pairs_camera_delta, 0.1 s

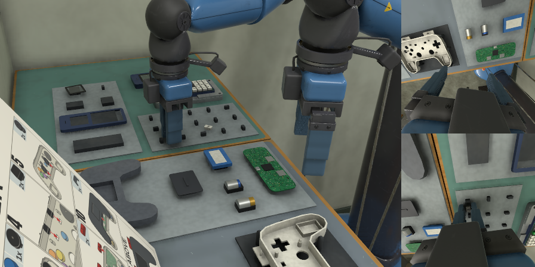R -55 0 837, -1 86 51, -39 -48 79, 17. L 154 17 631, -1 86 52, 8 -51 85, 94. Camera 448, 1 -86 -51

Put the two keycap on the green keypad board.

R: position x=+0 y=+0 z=+0 rotation rx=+0.0 ry=-0.1 rz=+0.0 grip=-3 | L: position x=+0 y=+0 z=+0
